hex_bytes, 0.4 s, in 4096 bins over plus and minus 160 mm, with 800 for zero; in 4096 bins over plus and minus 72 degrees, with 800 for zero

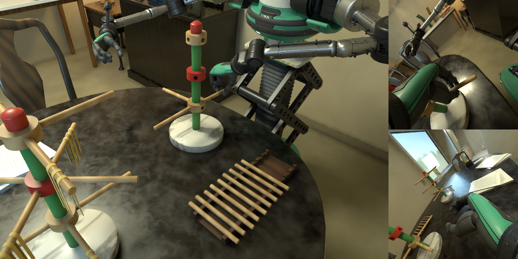R -287 407 956, 69 27 -68, -70 -1 -71, 30, tips 15 24 124, 24 69 126, 6 69 125, -10 40 67, -21 39 59. L 94 495 860, -9 99 11, 69 14 -71, 7, tips 15 -35 124, 24 -56 126, 6 -57 125, -10 -43 56, -22 -42 51. Base. Camera 627, 0 61 79, 100 0 0

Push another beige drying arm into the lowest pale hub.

800800800800800800B048008008008008008008008008008008008008008008007DC802806800800800FFF800800800800800800800800800800800800800800800800800800
